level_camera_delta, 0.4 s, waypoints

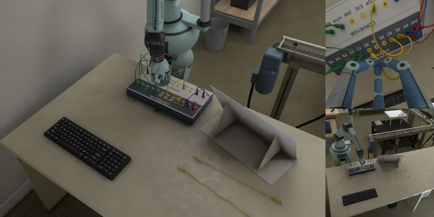R -7 990 1134, 12 99 -3, 4 -4 -100, 2, tips 0 -13 145, 7 -1 141, -7 -1 141. Base. Camera 1147, 0 71 70, 100 0 0

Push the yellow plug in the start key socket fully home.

R518488520505549479502t500503499i485496489m516496489 B500500500
